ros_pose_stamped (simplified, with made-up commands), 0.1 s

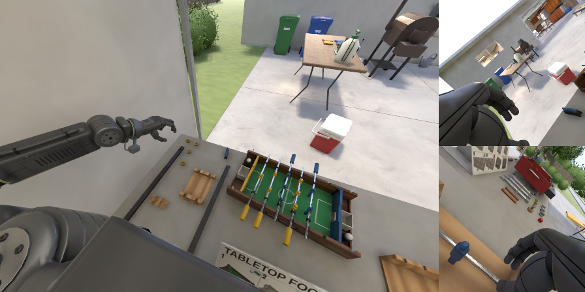R 193 -727 98, 0 0 -100, -1 -100 0, 22, tips 13 23 104, 20 58 105, 5 58 105, -8 34 56, -18 32 50. L 432 357 291, 38 -14 -91, -86 32 -41, 35, tips 13 -16 104, 20 -63 106, 5 -63 105, -8 -33 56, -18 -33 50. Base. Camera 124 28 682, 62 24 -75, 36 -93 0
right_pose: {position: {x: 0.1929, y: -0.7272, z: 0.0981}, orientation: {x: -1.000, y: 0.007, z: -0.001, w: 0.001}}
right_gripper: {position: 0.0220}
right_thumb: {thumb_x: 0.0130, thumb_y: 0.0235, thumb_z: 0.1043}
right_index: {index_x: 0.0198, index_y: 0.0578, index_z: 0.1051}
right_middle: {middle_x: 0.0053, middle_y: 0.0583, middle_z: 0.1050}
right_ring: {ring_x: -0.0085, ring_y: 0.0336, ring_z: 0.0557}
right_little: {little_x: -0.0176, little_y: 0.0325, little_z: 0.0497}
left_pose: {position: {x: 0.4318, y: 0.3569, z: 0.2911}, orientation: {x: -0.560, y: 0.802, z: -0.171, w: 0.118}}
left_gripper: {position: 0.0349}
left_thumb: {thumb_x: 0.0126, thumb_y: -0.0156, thumb_z: 0.1045}
left_index: {index_x: 0.0201, index_y: -0.0630, index_z: 0.1056}
left_middle: {middle_x: 0.0052, middle_y: -0.0632, middle_z: 0.1051}
left_ring: {ring_x: -0.0079, ring_y: -0.0335, ring_z: 0.0556}
left_little: {little_x: -0.0176, little_y: -0.0332, little_z: 0.0496}
base: {forward: 0.0000, left: 0.0000, turn_left: 0.000}

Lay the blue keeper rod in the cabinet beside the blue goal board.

right_pose: {position: {x: 0.1946, y: -0.7274, z: 0.0714}, orientation: {x: -1.000, y: 0.007, z: 0.000, w: 0.000}}
right_gripper: {position: 0.0244}
right_thumb: {thumb_x: 0.0127, thumb_y: 0.0206, thumb_z: 0.1045}
right_index: {index_x: 0.0199, index_y: 0.0575, index_z: 0.1052}
right_middle: {middle_x: 0.0054, middle_y: 0.0587, middle_z: 0.1052}
right_ring: {ring_x: -0.0086, ring_y: 0.0338, ring_z: 0.0562}
right_little: {little_x: -0.0174, little_y: 0.0326, little_z: 0.0494}
left_pose: {position: {x: 0.4319, y: 0.3569, z: 0.2910}, orientation: {x: -0.560, y: 0.802, z: -0.171, w: 0.118}}
left_gripper: {position: 0.0348}
left_thumb: {thumb_x: 0.0127, thumb_y: -0.0162, thumb_z: 0.1045}
left_index: {index_x: 0.0201, index_y: -0.0626, index_z: 0.1056}
left_little: {little_x: -0.0174, little_y: -0.0332, little_z: 0.0497}
